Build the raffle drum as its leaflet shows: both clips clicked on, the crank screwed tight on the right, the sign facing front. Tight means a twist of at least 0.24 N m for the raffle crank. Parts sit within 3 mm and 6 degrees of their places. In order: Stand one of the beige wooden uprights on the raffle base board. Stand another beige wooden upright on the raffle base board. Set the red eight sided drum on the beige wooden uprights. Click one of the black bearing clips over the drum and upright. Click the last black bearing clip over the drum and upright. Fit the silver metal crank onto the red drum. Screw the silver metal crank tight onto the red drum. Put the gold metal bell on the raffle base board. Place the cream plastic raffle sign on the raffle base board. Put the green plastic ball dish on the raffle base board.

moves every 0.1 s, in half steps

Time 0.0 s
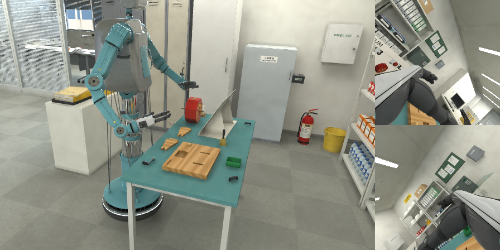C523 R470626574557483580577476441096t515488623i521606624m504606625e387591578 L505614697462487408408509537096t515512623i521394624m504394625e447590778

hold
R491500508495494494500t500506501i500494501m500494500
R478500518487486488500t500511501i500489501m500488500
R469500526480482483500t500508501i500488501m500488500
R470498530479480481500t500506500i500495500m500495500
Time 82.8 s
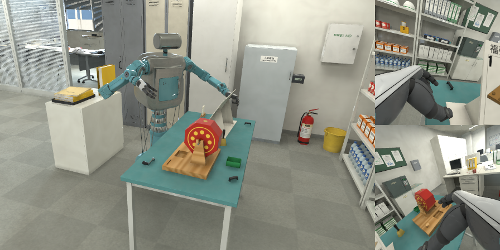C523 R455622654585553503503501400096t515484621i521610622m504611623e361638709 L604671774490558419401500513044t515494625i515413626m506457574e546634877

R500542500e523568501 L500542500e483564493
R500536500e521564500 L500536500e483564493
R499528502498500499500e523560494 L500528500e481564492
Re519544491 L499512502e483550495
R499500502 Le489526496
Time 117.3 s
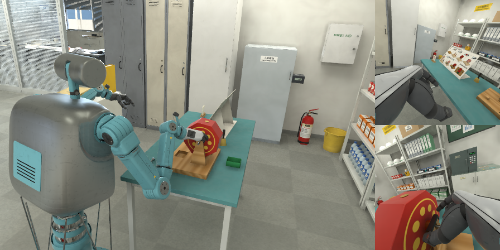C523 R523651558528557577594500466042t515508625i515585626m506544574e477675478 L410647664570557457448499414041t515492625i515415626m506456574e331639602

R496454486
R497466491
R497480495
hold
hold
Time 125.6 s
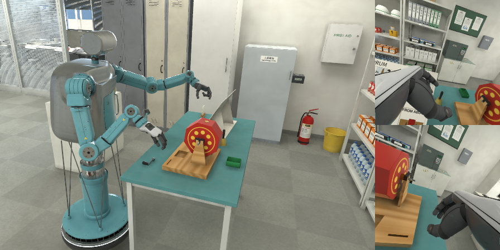C523 R473660548529595515575487435026t515526624i521566625m504568625e388663534 L534628671498557418400499502041t515492625i515415626m506456574e443618698

R469548541483476522500t500500501i500502500m500499500
R469548541483476522500t500505499i500497499m500498499
R471548541483476522500t500495501i500504501m500501501
R471548541483476520500e498500493
R469548541483476520500t500496501i500503501e499500496
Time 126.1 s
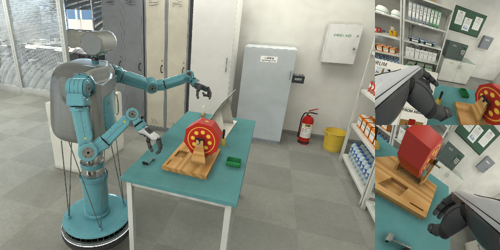C523 R464674558508600502589494455024t515527624i521566625m504567625e386664533 L534628671498557418400499502041t515492625i515415626m506456574e443618698

R469548539485476522500e499500502
R471546539485478521500
R477536533489482515500
R483526522492486512500
R493512510
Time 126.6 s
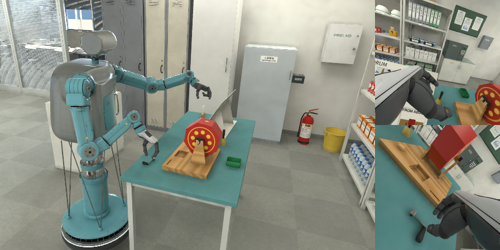C523 R457683566494599491595504470026t515526624i521567625m504567625e386664534 L534628671498557418400499502041t515492625i515415626m506456574e443618698

hold
R500500500500500500500
hold
R499504502
R501520511
R504538520
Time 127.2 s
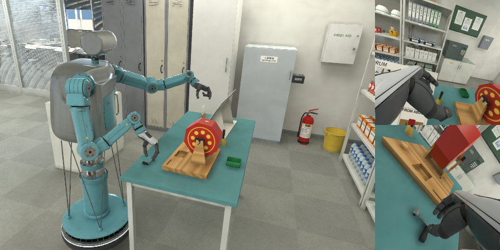C523 R457686568493599491595504471026t515526624i521567625m504567625e385664535 L534628671498557418400499502041t515492625i515415626m506456574e443618698

R505542518
R502538513
R500532506
R499526502
R498514499
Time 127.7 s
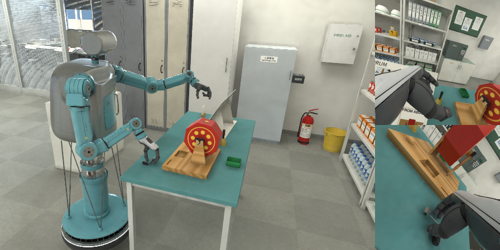C523 R458695570493599491595504470026t515526624i521567625m504567625e383664536 L534628671498557418400499502041t515492625i515415626m506456574e443618698

hold
R500502500
Rt500504500i500498500m500497500
Rt500506500i500496500m500495500
Rt500506500i500496500m500495500
Rt500505500i500495500m500495500
